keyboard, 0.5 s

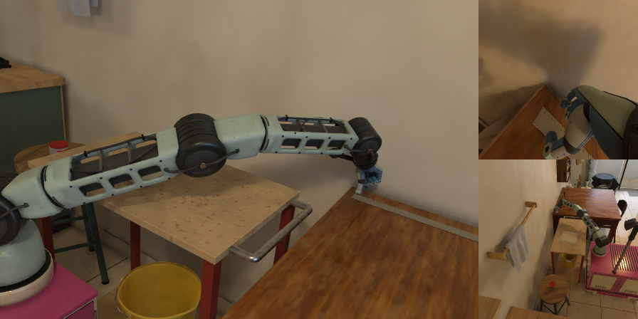R 410 480 1008, 12 99 -8, 55 0 83, 30, tips 13 10 91, 13 69 91, 5 37 62, -8 34 56, -18 33 50. Camera 1304, 4 38 92, 100 -10 0

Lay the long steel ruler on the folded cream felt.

> d3 f18 w1
